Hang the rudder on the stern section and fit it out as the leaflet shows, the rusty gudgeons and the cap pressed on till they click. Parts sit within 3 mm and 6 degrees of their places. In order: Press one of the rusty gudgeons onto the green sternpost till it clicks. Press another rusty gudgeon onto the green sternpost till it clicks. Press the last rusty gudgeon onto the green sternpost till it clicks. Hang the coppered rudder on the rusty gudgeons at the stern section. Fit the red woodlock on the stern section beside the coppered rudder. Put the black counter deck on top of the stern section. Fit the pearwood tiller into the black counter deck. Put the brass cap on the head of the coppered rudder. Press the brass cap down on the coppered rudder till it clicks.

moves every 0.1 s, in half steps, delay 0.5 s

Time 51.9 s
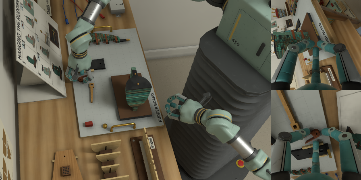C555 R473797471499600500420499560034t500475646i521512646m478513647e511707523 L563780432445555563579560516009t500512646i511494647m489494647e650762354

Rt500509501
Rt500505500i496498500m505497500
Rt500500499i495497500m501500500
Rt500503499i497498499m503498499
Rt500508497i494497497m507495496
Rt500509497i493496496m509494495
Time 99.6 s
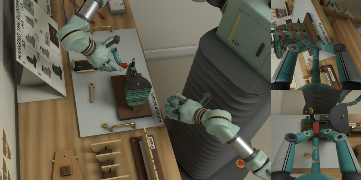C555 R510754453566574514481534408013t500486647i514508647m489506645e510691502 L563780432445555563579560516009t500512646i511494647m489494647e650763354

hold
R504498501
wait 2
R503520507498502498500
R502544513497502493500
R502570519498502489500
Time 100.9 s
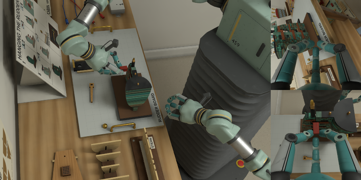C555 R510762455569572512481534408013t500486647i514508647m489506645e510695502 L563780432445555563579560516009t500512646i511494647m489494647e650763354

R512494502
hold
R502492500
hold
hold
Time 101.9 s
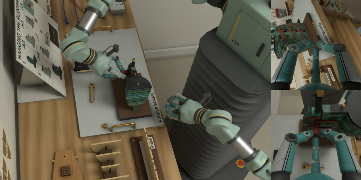C555 R514770458572568511482534408013t500486647i514508647m489506645e509703505 L563780431445555563579560516009t500512646i511494647m489494647e650763354

R508498502
R508498502
hold
hold
R504496501
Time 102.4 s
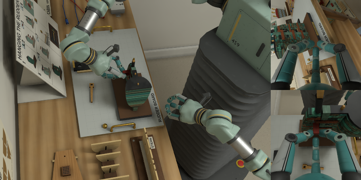C555 R514770458572568511482534408013t500486647i514508647m489506645e509703505 L563780432445555563579560516009t500512646i511494647m489494647e650763354

hold
hold
hold
R508498502i498496499
R512498500500498500500m499501500
R514498503t500503499i499497499
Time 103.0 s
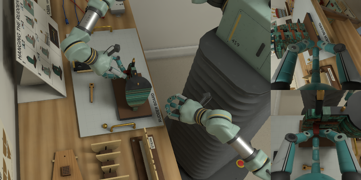C555 R514770458572568511482534408013t500486647i514508646m489506645e509703506 L563780432445555563579560516009t500512646i511494647m489494647e650763354

R516496503t500502499
hold
Rm499501501
hold
R504498501
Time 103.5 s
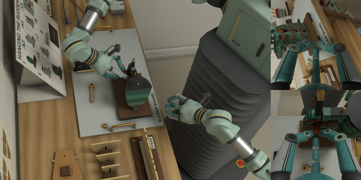C555 R515770458572568511482534408013t500486647i514509647m489506645e509703506 L563780432445555563579560516009t500512646i511494647m489494647e650763354

hold
hold
Rt500501500i499499500
Rt500501500i499500500
Rt500498500i501501500m499501500
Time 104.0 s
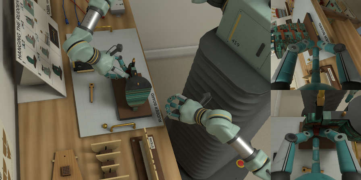C555 R517770459572568511483534407014t500485647i514509647m488507646e509703507 L563780432445555563579560516009t500512646i511494647m489494647e650763354

Rt500497500i503501500m497502500
Rt500497500
Rt500497500m498501500
hold
Rm499500501
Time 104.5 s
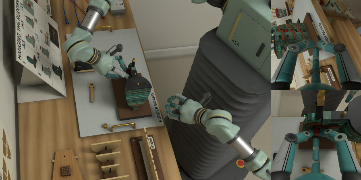C555 R517770459572568511483534407015t500485647i515509647m487508646e509703507 L563780432445555563579560516009t500512646i511494647m489494647e650763354

hold
Ri499500499
Rm499500500
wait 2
R490494498502498511500
R480492496504496519500t500505499i497498500m504498500
R481492494t500506499i497497500
R491494496502498511500t500505500i496497500m505498500
Rt500504500i496498500m505498500
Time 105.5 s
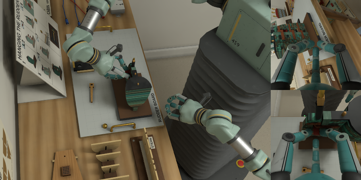C555 R517770459572568511483534407022t500481647i516510646m483509647e509703507 L563780432445555563579560516009t500512646i511494647m489494647e650763354

Rt500504500i496498500m505497500
Rt500505500i496498500m505497500
Rt500504500i496497500m505497500
Rt500504500i496497500m505497500
R504498501t500505500i496497500
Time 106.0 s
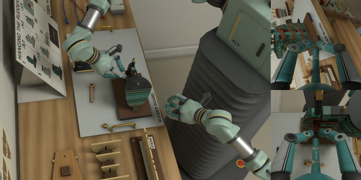C555 R514770458566574514482534408014t500486646i514508646m487508647e509700506 L563780431445555563579560516009t500512646i511494647m489494647e650763354

R510498502i495497500m503498499
R516496503t500504498i494497497m507496496
R518496504t500508495i489494493m512493493
R518496504t500511494i487492491m514491491
R516496503
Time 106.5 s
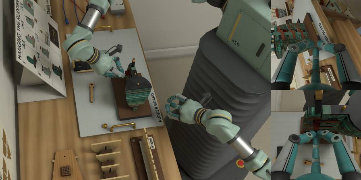C555 R513770458566574514481534408001t500492647i508505647m493504647e509700506 L563780432445555563579560516009t500512646i511494647m489494647e650763354

R516496503
hold
hold
hold
hold
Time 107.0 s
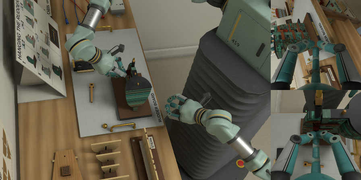C555 R515770458566574514481534408000t500493647i506504647m494504648e509700508 L563780432445555563579560516009t500512646i511494647m489494647e650763354

R480486498500500502500t500512494i485492491m516491490
R456476495499500504500t500513493i484491489m517489488
R430476504498500512500t500509494i488493492m512492491
R416486520496500520500t500502498i496497497m504497496
R404502544494500529500t500492500i506503500m493503499
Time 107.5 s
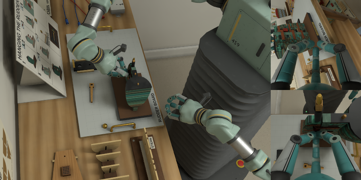C555 R517769459566574514481534408000t500494647i506504647m494504648e509700509 L563780432445555563579560516009t500512646i511494647m489494647e650763354

R396514563493500537500t500496500i503502500m497502500
R393526577491500545500t500490500i509505500m491505500
R394532583490498549500t500496500i504502500m496502500
R396538583492498549500t500493500i506504500m493504500
R398542584492500549500m496502500
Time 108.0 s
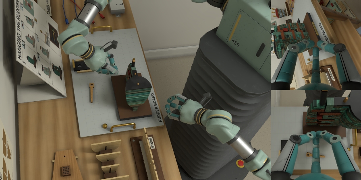C555 R505767460560579512479531407000t500493647i507504647m494504647e509698506 L563780431445555563579560516009t500512646i511494647m489494647e650763354

R402550580493500547500t500497500
R409558576491500543500
R431564558493500535500
R456562538495500525500
R480544518
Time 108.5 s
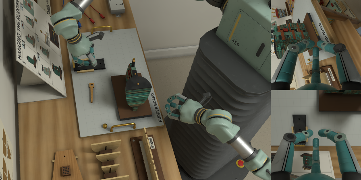C555 R481774475533594507472517405018t500482647i515508647m485509646e510697517 L563780432445555563579560516009t500512646i511494647m489494647e650763354

hold
hold
hold
hold
hold
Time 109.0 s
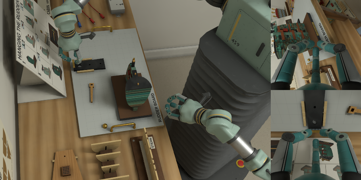C555 R465787487508600502469505405023t500481647i517510647m483509646e512703528 L563780432445555563579560516009t500512646i511494647m489494647e650763354

R504510499
R506524499
R506534499
R506532499
R506524499
R504514499
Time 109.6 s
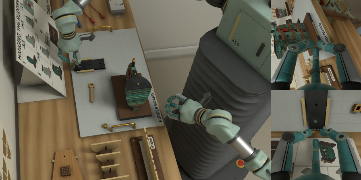C555 R464789488507600502469504405023t500481647i517510647m483509646e512704529 L563780432445555563579560516009t500512646i511494647m489494647e650763354

hold
hold
hold
Rt500504500i496498500m503498500
Rt500505500i496497500m504498500
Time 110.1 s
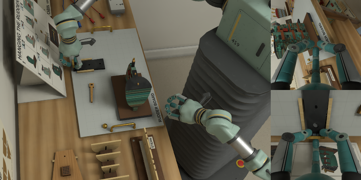C555 R465795488507600502469504405023t500481647i517510647m483509646e512708528 L563780432445555563579560516009t500512646i511494647m489494647e650763354

Rt500505500i496497500m504498500
Rt500505500i495497500m504498500
Rt500505500i495497500m504498500
Rt500505500i495497500m504498500
Rt500500499i494497500m500500499
Rt500499499i494497499m500500499
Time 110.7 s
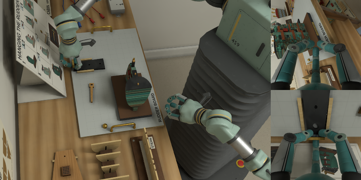C555 R465796488507600502469504405017t500484647i514508647m485508647e512709528 L563780432445555563579560516009t500512646i511494647m489494647e650763354

Rt500504498i496499497m505497497
Rt500509497i491496494m511494495
Rt500512495i487494491m516491492
Rm516491491
Ri487494491
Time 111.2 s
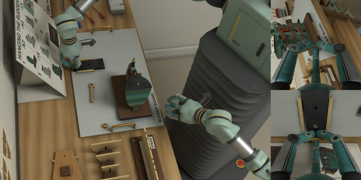C555 R465796488507600502469504405007t500488647i508504648m488507647e512709528 L563780432445555563579560516009t500512646i511494647m489494647e650763354

hold
R504494499i487494492
Ri488495492
Ri488495493
Rm515490491
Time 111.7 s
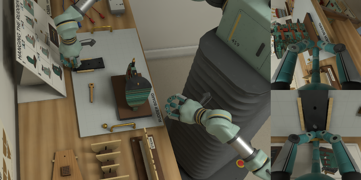C555 R465796488507600502469504405002t500492646i506502646m489507647e512709528 L563780432445555563579560516009t500512646i511494647m489494647e650763354

R502496500
hold
R504482499500494500500
R509458498498482500500
R515438495496462501500
R526430491496442501500
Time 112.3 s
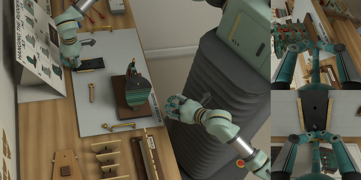C555 R465796488507600502469504405002t500492646i506502646m489507647e512708528 L563780432445555563579560516009t500512646i511494647m489494647e650763354

R535434489494426501500e506454520
R537438487494418499500e505458515
R540444485494416499500
R540446485496416499500
R540450485496416501500
R540452485494416501500
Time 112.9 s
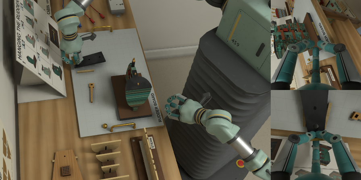C555 R466790487506600501482502402002t500492646i506502646m489507647e512704531 L563780432445555563579560516009t500512646i511494647m489494647e650763354

R540454485494416501500
R540456485494416501500t500510495i488496493
R540456485496414501500
R540458485496414501500
R538458485496414501500
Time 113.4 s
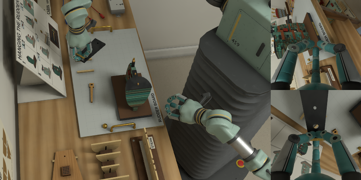C555 R474777484505600500544498410002t500492646i506502646m489507647e514696536 L563780432445555563579560516009t500512646i511494647m489494647e650763354

R537460487494416501500e505472503
R537460487494416501500e505474503
R537460487495416503500i489496494m515489491
R539460487495416503500
R537460487495416503500
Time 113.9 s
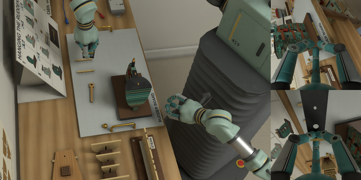C555 R481768481505600499588496452002t500492646i506502646m489507647e515691539 L563780432445555563579560516009t500512646i511494647m489494647e650763354

R538460485495416503500
R538460485495414503500
R538462485495414503500
R537462487495414503500
R537462487495416503500e505476497
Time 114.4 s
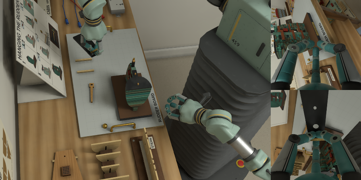C555 R489761478504600498599496511002t500492646i506502646m489507647e517686541 L563780432445555563579560516009t500512646i511494647m489494647e650763354

R539460487497416504500e505472495
R540460485497416504500e505472495
R540462485497416504500e505474495
R540462485497416504500
R542462486495416505500
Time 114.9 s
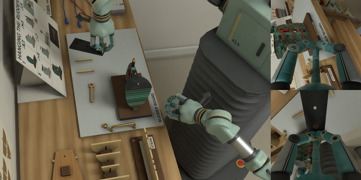C555 R496753476503600497575500567002t500492646i506502646m489507647e518682543 L563780432445555563579560516009t500512646i511494647m489494647e650763354

R542462486495414505500
R542460484495414505500
R544462484497414505500
R546462483497416505500t501510494i489497494m515488490
R551464482497416505500
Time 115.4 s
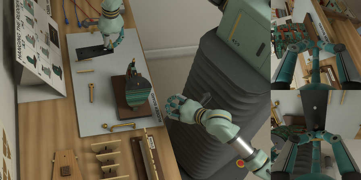C555 R503746473503600496523503597002t500492646i506502646m489507647e520677543 L563780432445555563579560516009t500512646i511494647m489494647e650763354

R553464480497416505500e505470485
R555472480497416505500
R555484480499420506500
R548506483499424506500
R535528489497428505500
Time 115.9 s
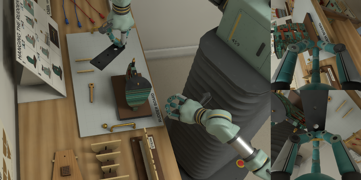C555 R512739470502600495463506593002t500492646i506502646m489507647e521673542 L563780432445555563579560516009t500512646i511494647m489494647e650763354

R522536494497442504500
R511526498498464502500
hold
hold
Rt501510495i490497495
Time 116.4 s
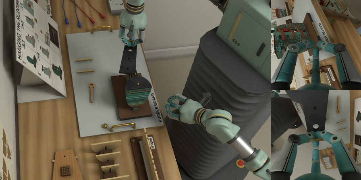C555 R522735466501600494417504556002t500493645i506503646m489507647e522668539 L563780432445555563579560516009t500512646i511494647m489494647e650763354

hold
hold
R500500498504502503500
R499504496505502505500
R499514494505502505500
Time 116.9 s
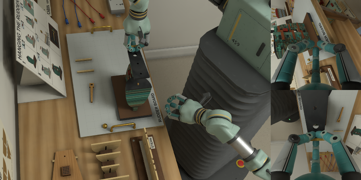C555 R524740465501600493406504533002t500493645i506503646m489507647e521670538 L563780432445555563579560516009t500512646i511494647m489494647e650763354

R501522496503502505500
R502530498
R504534501
R502534500
R502532500
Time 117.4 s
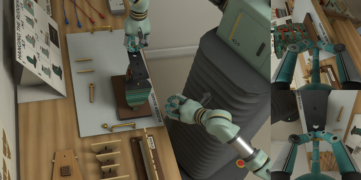C555 R524740465501600494406503533002t500493646i506503646m489507647e520670537 L563780432445555563579560516009t500512646i511494647m489494647e650763354

R502522500
Rt501510494m516488490
hold
hold
hold
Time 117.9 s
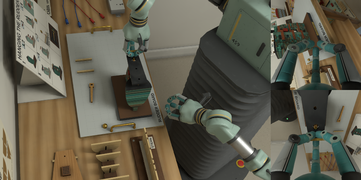C555 R524746464498600496406500534002t500493646i506503646m489507647e519672535 L563780432445555563579560516009t500512646i511494647m489494647e650763354

hold
hold
R502498500
hold
hold
R502500502
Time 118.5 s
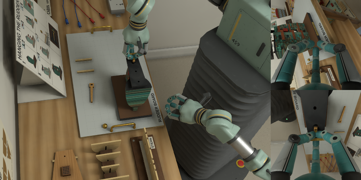C555 R524750464498600496406500534002t500493645i506503646m489507647e518673534 L563780432445555563579560516009t500512646i511494647m489494647e650763354

R502502502
R502504500506502501500
R503506496510502502500t501510494m516488489
R503508496
R503510496502500500500t501510494
R504508501t501510494
Rt501510494
Rt501510494
Rt501510494
